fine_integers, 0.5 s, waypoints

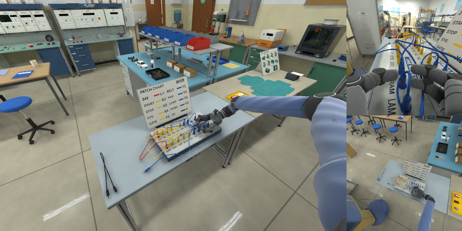R 796 -355 80, -17 94 -29, 98 18 0, 22, tips 0 -23 159, 15 22 160, -15 21 160. Base. Head -13 38. Camera 141 -28 751, 76 -17 -62, -22 -97 0
79573,-35481,7985,-12655,-15175,-9395,2246,0,-2348,15885,1517,2155,16001,-1517,2140,16014,0,0,0,-2255,6647

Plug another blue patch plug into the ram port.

79444,-35453,8304,-12976,-15829,-9011,2235,0,-2415,15911,1517,2141,16009,-1517,2215,16037,-3,-3,-1,-2252,6647
